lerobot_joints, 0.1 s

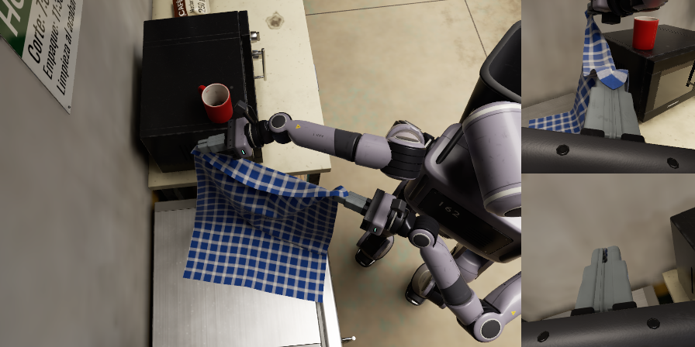R joints 143 -13 110 105 124 30 -80, 452 -619 1279, 68 -69 -25, -73 -65 -21, 3. L joints 76 -14 -58 97 -139 45 20, 335 -275 1251, 21 -98 -4, -97 -20 -17, 2. Torso joints 374. Camera 716 -136 2242, -28 -30 -91, -64 76 -6
{"right_j1.pos": 143.3, "right_j2.pos": -12.8, "right_j3.pos": 109.6, "right_j4.pos": 105.2, "right_j5.pos": 124.2, "right_j6.pos": 30.3, "right_j7.pos": -79.7, "right_grip.pos": 3, "left_j1.pos": 76.1, "left_j2.pos": -14.1, "left_j3.pos": -58.4, "left_j4.pos": 97.2, "left_j5.pos": -139.4, "left_j6.pos": 45.0, "left_j7.pos": 20.3, "left_grip.pos": 2, "t1.pos": 373.7}

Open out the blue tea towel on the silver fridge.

{"right_j1.pos": 144.6, "right_j2.pos": -11.9, "right_j3.pos": 108.6, "right_j4.pos": 108.4, "right_j5.pos": 118.8, "right_j6.pos": 29.2, "right_j7.pos": -79.5, "right_grip.pos": 6, "left_j1.pos": 73.6, "left_j2.pos": -15.3, "left_j3.pos": -61.6, "left_j4.pos": 99.0, "left_j5.pos": -138.5, "left_j6.pos": 44.0, "left_j7.pos": 27.1, "left_grip.pos": 0, "t1.pos": 374.4}
